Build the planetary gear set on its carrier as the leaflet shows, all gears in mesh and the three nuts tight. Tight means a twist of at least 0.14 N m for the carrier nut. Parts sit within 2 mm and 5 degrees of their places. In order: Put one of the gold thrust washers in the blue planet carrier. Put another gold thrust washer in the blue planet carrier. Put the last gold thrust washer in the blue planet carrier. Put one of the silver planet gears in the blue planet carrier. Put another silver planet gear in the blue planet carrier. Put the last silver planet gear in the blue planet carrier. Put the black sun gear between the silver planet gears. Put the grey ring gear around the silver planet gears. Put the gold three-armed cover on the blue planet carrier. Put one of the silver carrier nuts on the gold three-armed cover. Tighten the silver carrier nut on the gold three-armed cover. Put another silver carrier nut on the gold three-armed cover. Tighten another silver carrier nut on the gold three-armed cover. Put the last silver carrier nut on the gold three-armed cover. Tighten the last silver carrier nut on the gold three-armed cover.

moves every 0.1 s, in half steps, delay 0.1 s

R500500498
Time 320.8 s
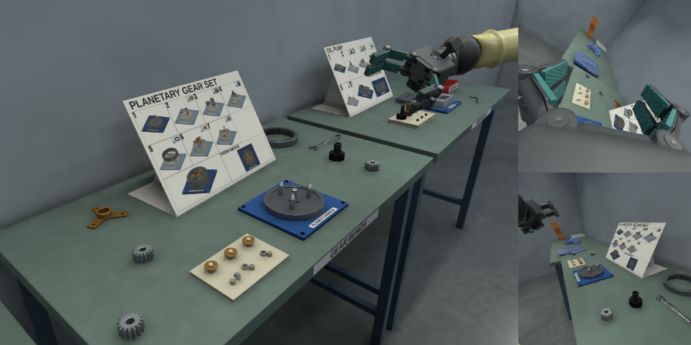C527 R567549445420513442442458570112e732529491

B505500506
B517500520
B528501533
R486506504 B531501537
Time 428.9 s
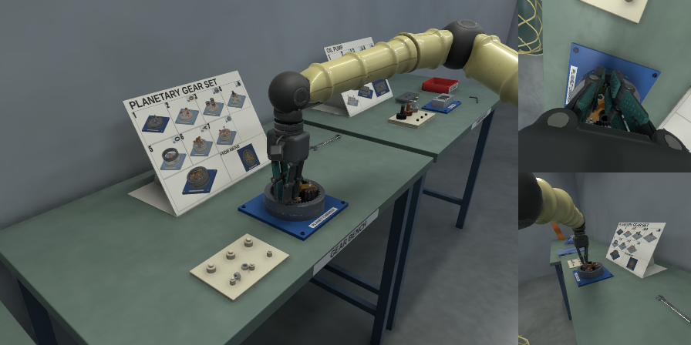C527 R516613453500600500438500579012e624539503

R497502521502608500500
R499500520502594500500
R501496510502554500500
R502492502
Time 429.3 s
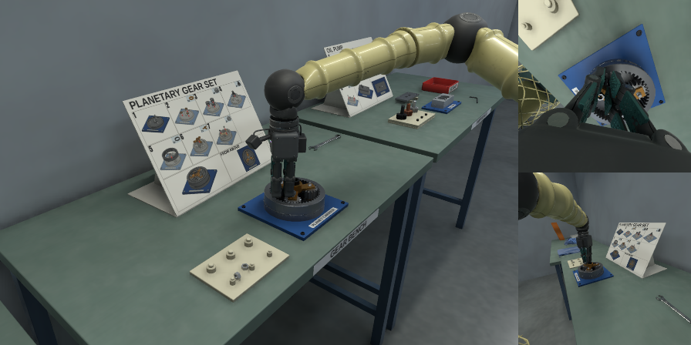C527 R515613457500600500501500600012e624536503

hold
hold
R506494497500500500514
R508496497500492500510
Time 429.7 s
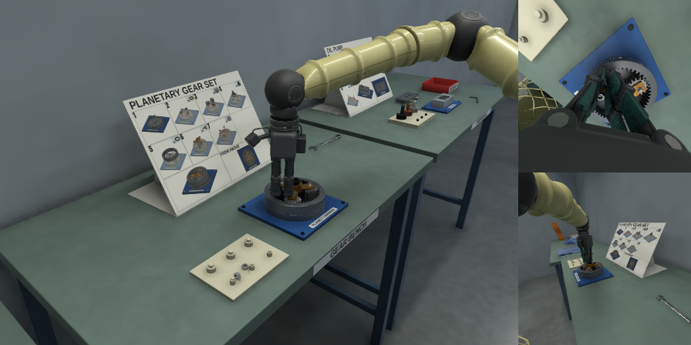C527 R515613457499600500509500600012e625535502

R502498488500454498500
R495500480502412498500
R496502474500394500500e486526504
R504500473500392500500e493528507
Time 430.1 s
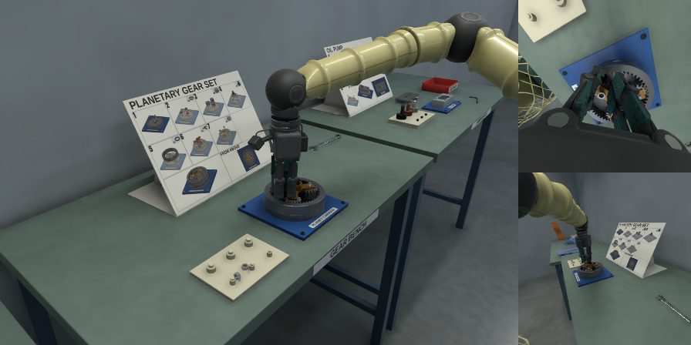C527 R515612455500600500475500597022e624536503

R513498478500392500500
R520500481500390500500
R522500487500394500500
R527500494500396498500
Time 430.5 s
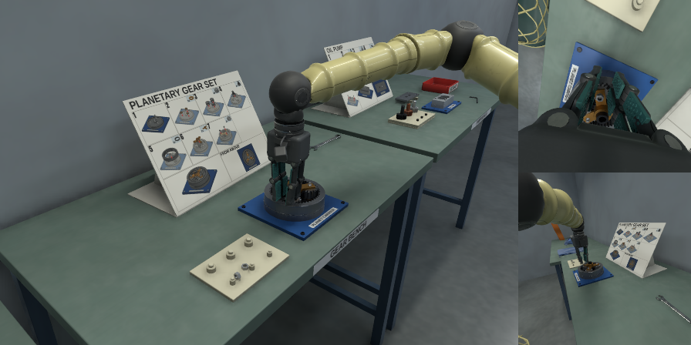C527 R518612450499600500411499546022e624541504

R528500500500396498500e520526515
R525500503500396500500
R523500509500398500500
R518500516500400498500
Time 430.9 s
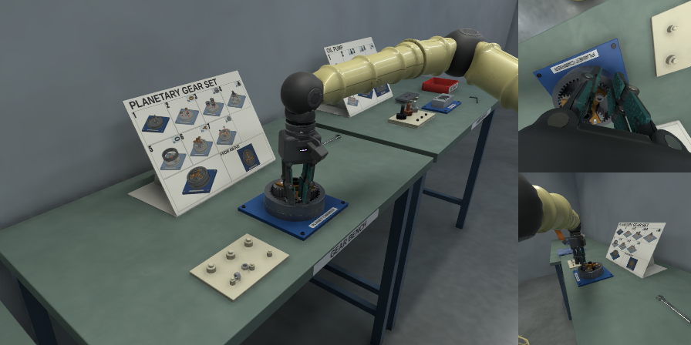C527 R524612450499600501409499459022e630547508

R513500518500402498500
R505500522500404500500e509524509
R499500520500406500500e507526509
R498500514500430500500
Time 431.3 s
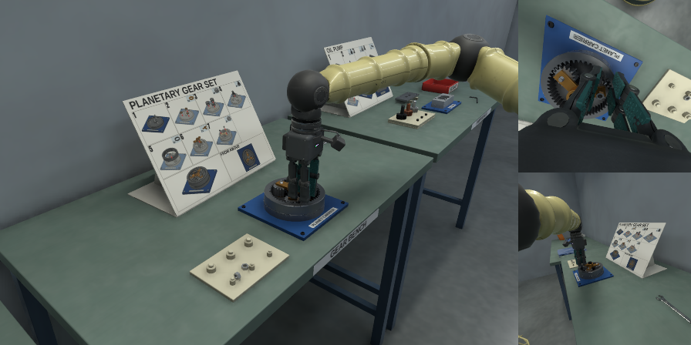C527 R527612454499600500460500408022e633551510

R499500506500468500500
hold
hold
R500500498500506500478
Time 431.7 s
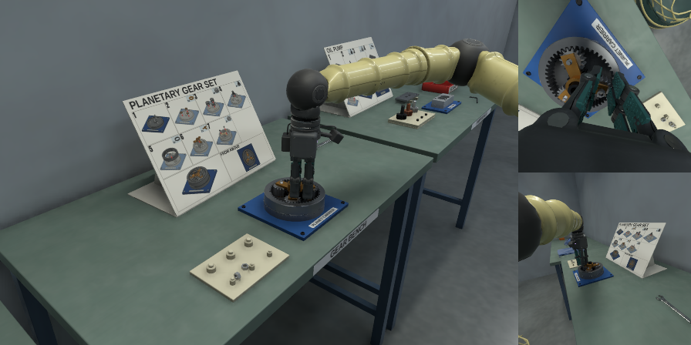C527 R526612456499600500482500402022e633552511

R499500496500518500500
R497500490500550500500
R494500487502582500500
R490500485500596500500
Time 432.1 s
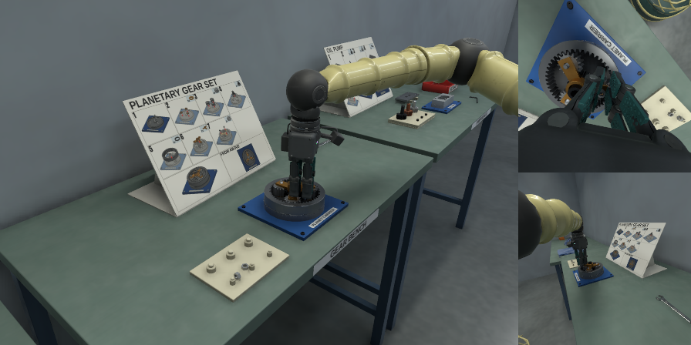C527 R526613455500600500457500410012e632550510

R486500488500600500500e487484492
R485500490500600500500e483488490
R483500492500600500500e485486490
R481500495500602500500e486482490
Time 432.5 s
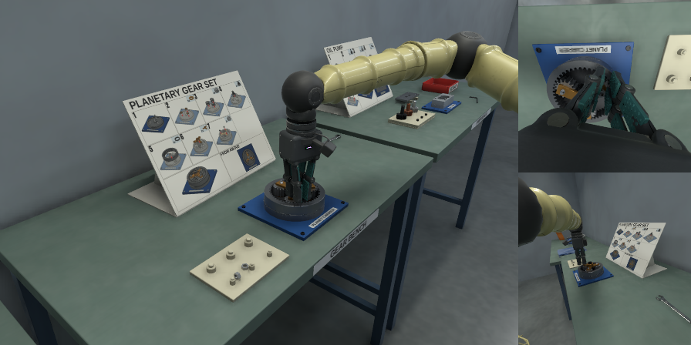C527 R523613452500600500406500465012e628546507

R482500498500604502500e486482490
R482500502500602502500e491482491
R483500506500602502500e493480491
R485500508502604502500e493480491
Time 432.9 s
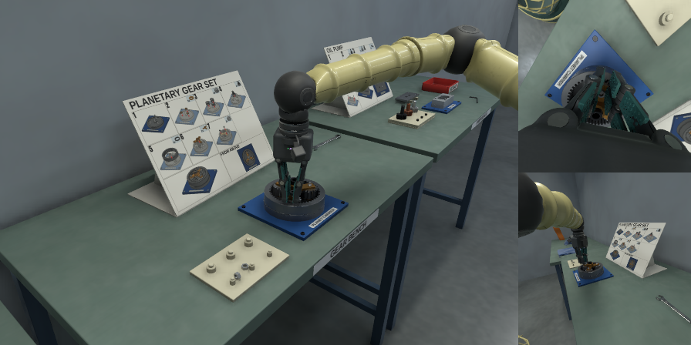C527 R519613452500600500409500542012e626542505

R487500512502604500500
R490498514500606500500
R492498517502608502500
R496498517502606500500
